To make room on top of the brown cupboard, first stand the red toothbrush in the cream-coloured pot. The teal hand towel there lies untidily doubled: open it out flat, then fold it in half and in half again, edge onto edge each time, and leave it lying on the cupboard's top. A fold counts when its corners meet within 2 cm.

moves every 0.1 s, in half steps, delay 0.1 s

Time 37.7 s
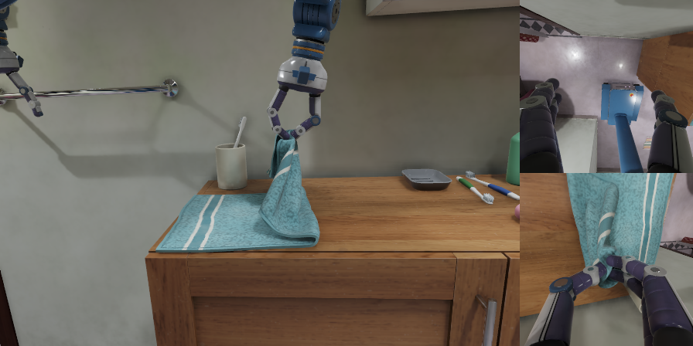C514 R513523428476597502403476505000t500494642i512508641m488511642e499429355 L348507468500600500599500489126t500575645i512426647m488426647e340420386

R592524489501500485500
R593528487502502483500
R587530485502502483500
R583534480502502483500
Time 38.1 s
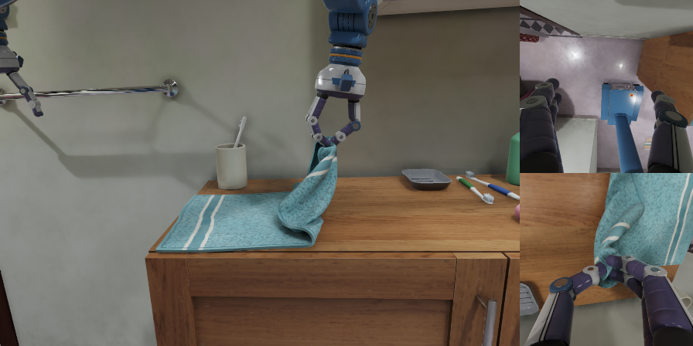C514 R532528428484599503401484505000t500494642i512508641m488511642e503438358 L348507468500600500599500489126t500575645i512426647m488426647e340420386

R572534475502502483500
R563536471503502484500
R556538467503502486500
R552542465503502486500
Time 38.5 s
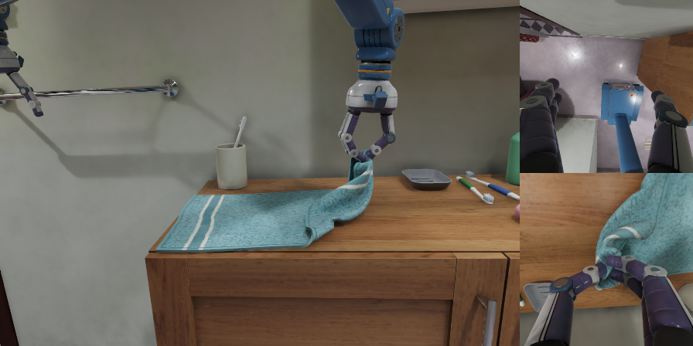C514 R548536425494600504400494505000t500494642i512508641m488511642e505447359 L348507468500600500599500489126t500575645i512426647m488426647e340420386

R551542465503502486500
R551542463503502486500
R547538463504502487500
R539532466503502488500
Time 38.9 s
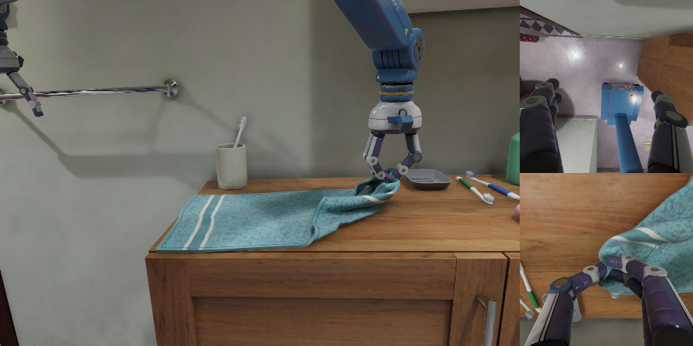C514 R560546421502600506400502505000t500494643i512508641m488511642e508455359 L348507468500600500599500489126t500575645i512426647m488426647e340420386

R527522471502502492500
R510508478501502494500
hold
R494492486
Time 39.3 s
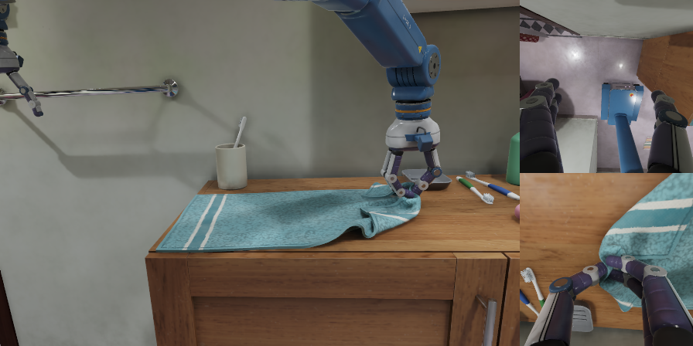C514 R568552418508599507400508506000t500494643i512507641m488511642e509460358 L348507468500600500599500489126t500575645i512426647m488426647e340420386

Rm500482490
Rt500501498i500509505m500509505
Rt500477503i500520507m500516506
Rt500474503i500523507m500518506
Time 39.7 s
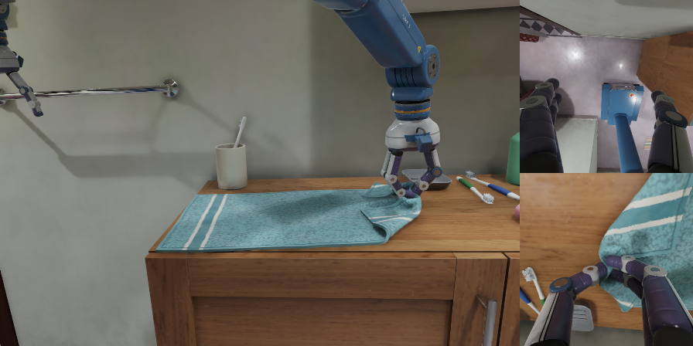C514 R568552418508599508401508506002t500493643i512510642m488513643e509460358 L348507468500600500599500489126t500575645i512426647m488426647e340420386

Rt500478503i500515503m500512503
Rt500496501i500502500m500502500
Rt500504500i500496499m500497499
Rt500506500m500496499
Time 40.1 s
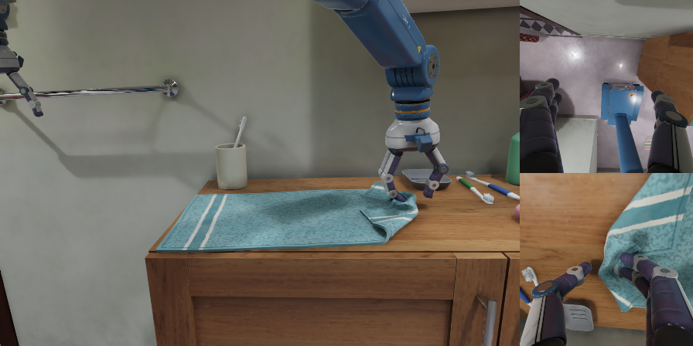C514 R568552418508599508401508506040t500470646i512527647m488527648e509460358 L348507468500600500599500489126t500575645i512426647m488426647e340420386

hold
hold
hold
hold
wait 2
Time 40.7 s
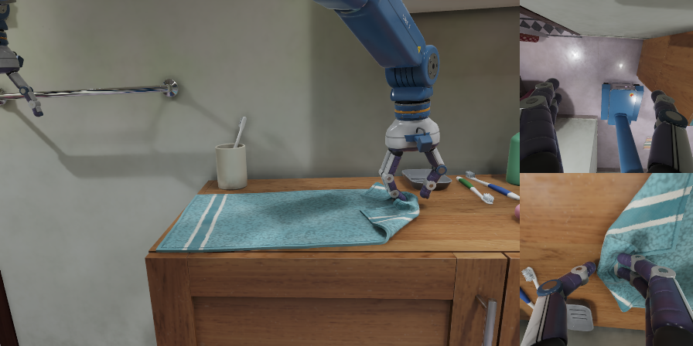C514 R568552418508599508400508506030t500476646i512523647m488524647e509460358 L348507468500600500599500489126t500575645i512426647m488426647e340420386

hold
R494490484
R496478485
R494464484500502500500
R474464485497504501500
R448474488496506505500
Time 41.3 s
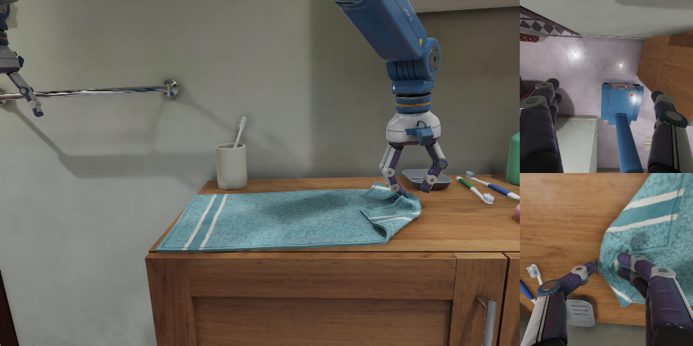C514 R566548418508599507400507507030t500476646i512523647m488523647e509456356 L348507468500600500599500489126t500575645i512426647m488426647e340420387

R427484491495508506500
R418490491492510507500
R418492491491510509500
R421494493491508509500
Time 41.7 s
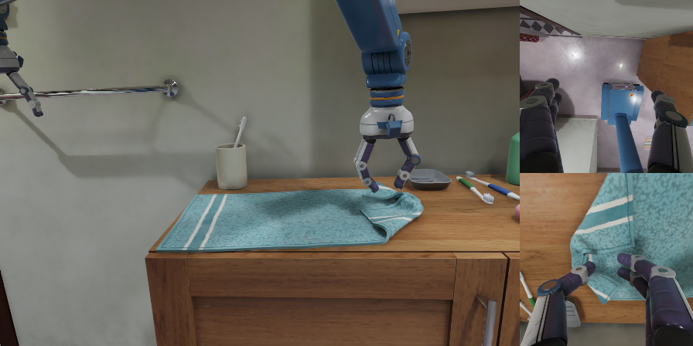C514 R553547418504600504401503511030t500476646i512523647m488523647e509448355 L348507468500600500599500489126t500575645i512426647m488426647e340420387

R440496491495506506500
R459496489496504505500
R478494490
R494494488499502502500
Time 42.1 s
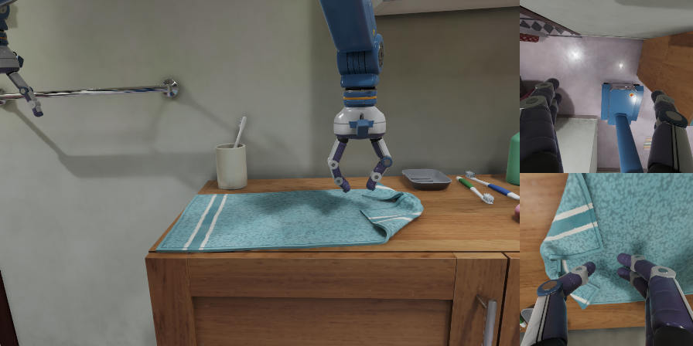C514 R541546419499600500401499514030t500476646i512523647m488523647e506443356 L348507468500600500599500489126t500575645i512426647m488426647e340420387

R499496488
hold
R498498490
R488508501502504501500
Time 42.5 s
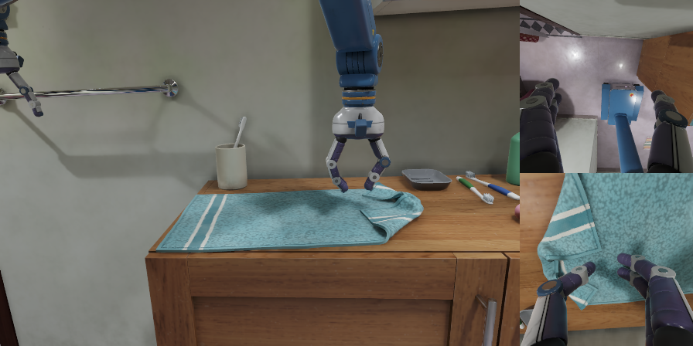C514 R541547419499600500401499514030t500476646i512523647m488523647e506443356 L348507468500600500599500489126t500575645i512426647m488426647e340420386

R476522513504506502500
R469532518504508502500
R472536516504508502500
R494532495504506502500
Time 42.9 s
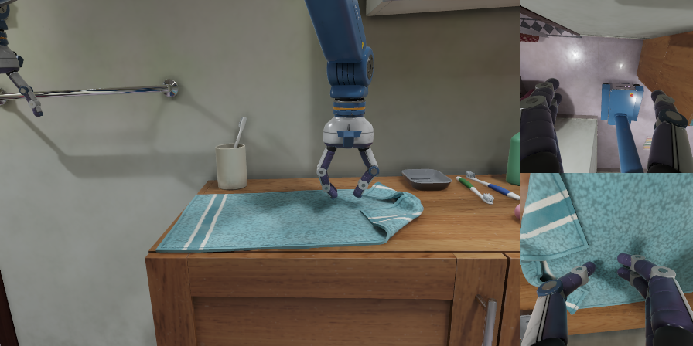C514 R536552424497600502402497518030t500476646i512523647m488523647e504445360 L348507468500600500599500489126t500575645i512426647m488426647e340420386

R516524472
R536510453
R545500444
R547494440
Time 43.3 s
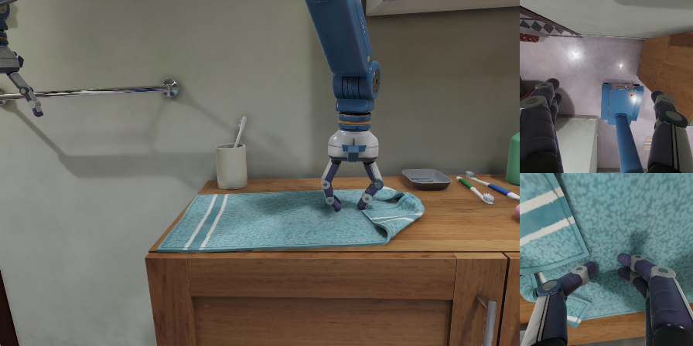C514 R541557419496600504402496519029t500477645i512523647m488523647e507449358 L348507467500600500599500489126t500575645i512426647m488426647e340420386

R546494442t500499500
R548494443
R548494441t500498500
R547494440
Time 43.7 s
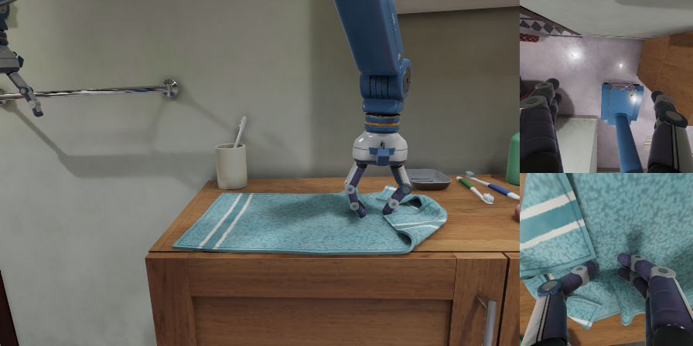C514 R549557410496600504402496519029t500477645i512523647m488523647e511450352 L348507468500600500599500489126t500575645i512426647m488426647e340420387

R545494440
R544492441
R544492441t500498501
R544492441
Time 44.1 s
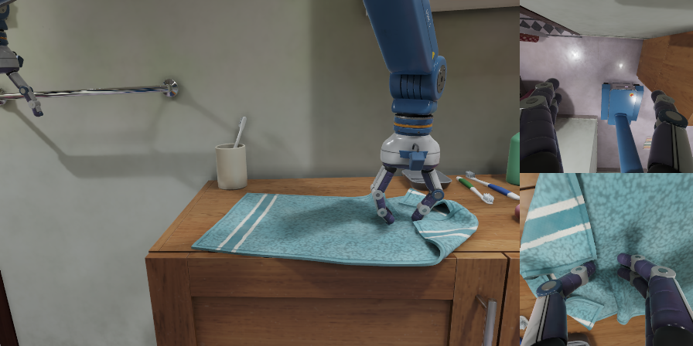C514 R559557401496600504402496519030t500476645i512523647m488523647e516452344 L348507468500600500599500489126t500575645i512426647m488426647e340420387

R544492441
R542492440
R540492441
R541492442
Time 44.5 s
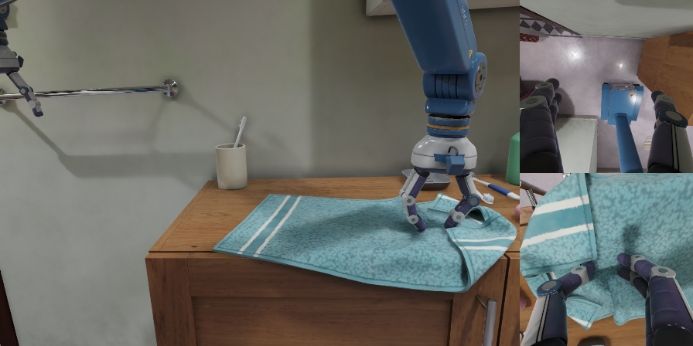C514 R568557391496600504402496519031t500476646i512523647m488523647e519455338 L348507468500600500599500489126t500575645i512426647m488426647e340420387

R538488445
R531466450
R519442460
R508434470
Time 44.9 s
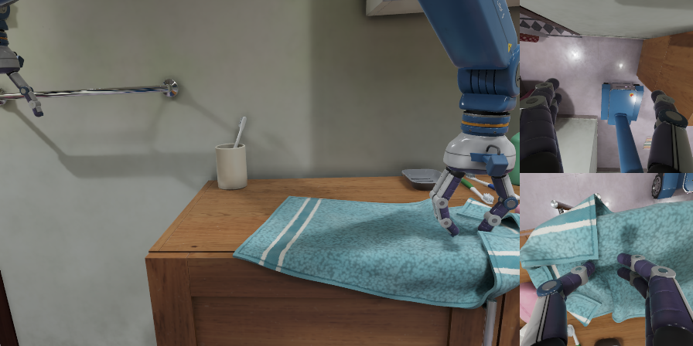C514 R576554383496600504402496519031t500475646i512523647m488523647e521457333 L348507468500600500599500489126t500575645i512426647m488426647e340420387

R501442476499502502500t500501500
R496464480
R494484486498500499500
hold
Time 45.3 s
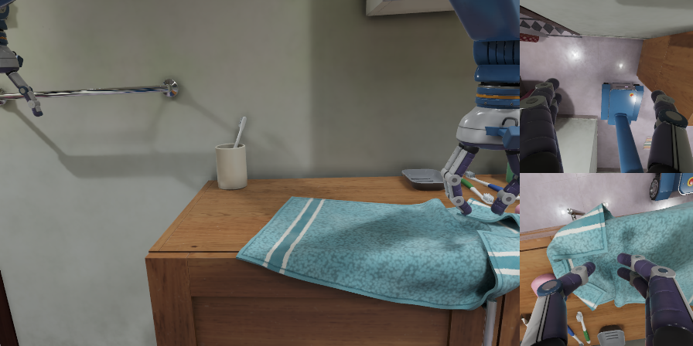C514 R578546380496600504402495520030t500476646i512523647m488523647e523455327 L348507467500600500599500489126t500575645i512426647m488426647e340420387

hold
hold
hold
R489490486
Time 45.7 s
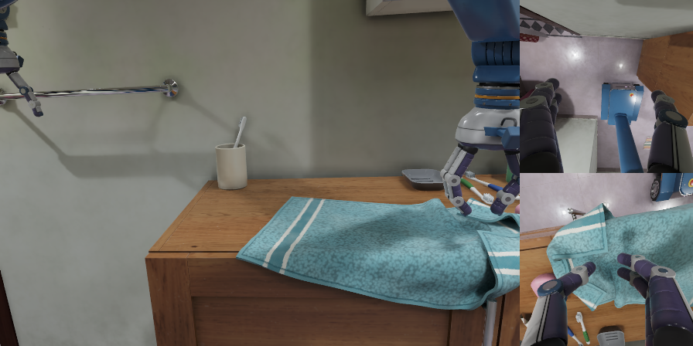C514 R578546381496600504402496519030t500476646i512523647m488523647e523455327 L348507468500600500599500489126t500575645i512426647m488426647e340420387

R489490486
R489490486
hold
hold
